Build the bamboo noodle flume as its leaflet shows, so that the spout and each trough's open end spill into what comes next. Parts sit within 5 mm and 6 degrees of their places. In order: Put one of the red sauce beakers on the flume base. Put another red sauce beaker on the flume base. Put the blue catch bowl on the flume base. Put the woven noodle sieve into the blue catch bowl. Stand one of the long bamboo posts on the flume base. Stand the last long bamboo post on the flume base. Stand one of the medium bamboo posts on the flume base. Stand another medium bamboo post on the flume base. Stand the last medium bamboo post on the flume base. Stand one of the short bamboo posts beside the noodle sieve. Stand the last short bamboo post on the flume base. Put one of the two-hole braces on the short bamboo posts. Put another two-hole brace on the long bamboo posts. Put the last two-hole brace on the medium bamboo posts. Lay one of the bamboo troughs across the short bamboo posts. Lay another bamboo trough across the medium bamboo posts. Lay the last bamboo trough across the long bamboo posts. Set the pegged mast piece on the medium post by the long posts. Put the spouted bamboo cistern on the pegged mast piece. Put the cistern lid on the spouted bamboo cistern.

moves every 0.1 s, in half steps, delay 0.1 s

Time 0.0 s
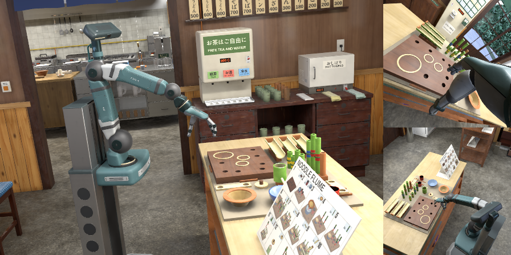C515 R504628701500600501599500485096t515488623i521606624m504606625e391548713

hold
R500498500
R500492500e500492500
R500484500e500484500
R500478500e500476500
R500472500e500470500
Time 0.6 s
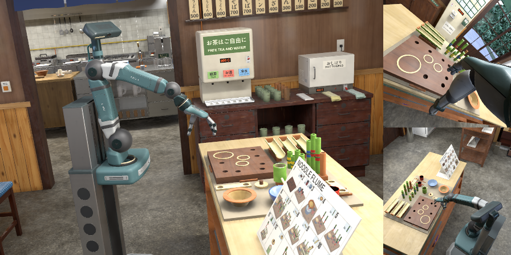C515 R504626701500600501599500485096t515488623i521606624m504606625e391547713

R500464500e500462500
R500458500e500458500
R500450500e497458500
R500448500e497460500
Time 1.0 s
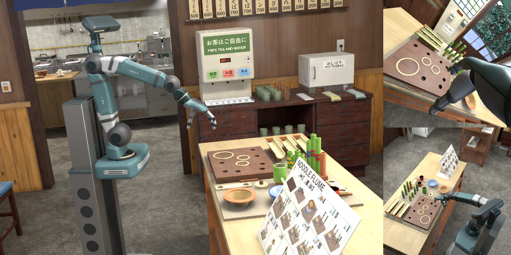C515 R504618701500600501599500485096t515488623i521606624m504606625e391539713

R500454500e497460500
R500460500e500460500
R500462500e500460500
R500460500e500460500
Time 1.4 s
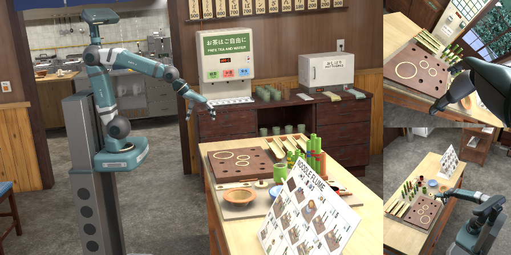C515 R504608701500600501599500485096t515488623i521606624m504606625e391530713

R500458500e500460500
R500460500e500460500
R500462500e500460500
R500460500e500460500
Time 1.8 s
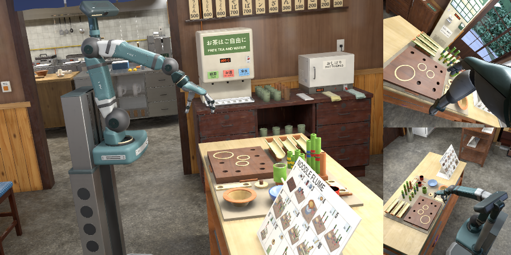C515 R504599701500600501599500485096t515488623i521606624m504606625e391521713

R500458500e500460500
R500460500e500460500
R500462500e500460500
R500462500e500460500
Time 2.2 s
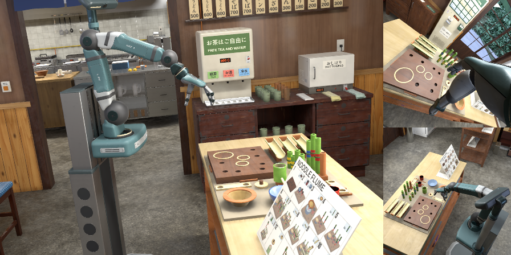C515 R504590701500600501599500485096t515488623i521606624m504606625e391513713

R501462498e500460500
R500462500e500460500
R500458500e500460500
R500458500e500458500
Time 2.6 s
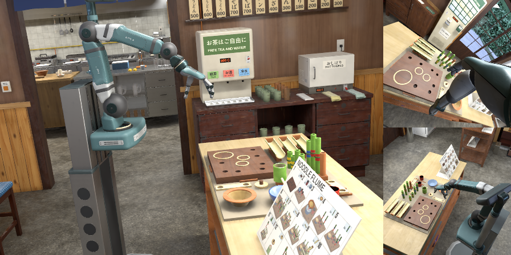C515 R504582701500600501599500485096t515488623i521606624m504606625e391504713

R498456499e500458500
R500460500e500458500
R500460500e500458500
R500458500e500458500
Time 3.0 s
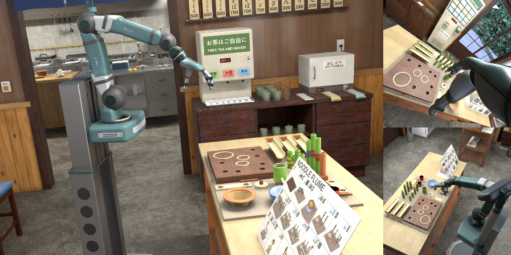C515 R504573701500600501599500485096t515488623i521606624m504606625e391495713

R500456500e500458500
R500458500e500458500
R500458500e500458500
R500460500e500458500
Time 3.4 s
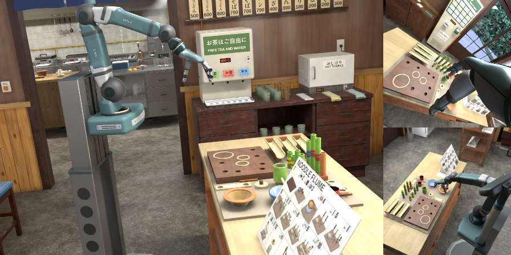C515 R504563701500600501599500485096t515488623i521606624m504606625e391486713

R500458500e500458500
R500460500e500458500
R500458500e500458500
R500458500e500458500
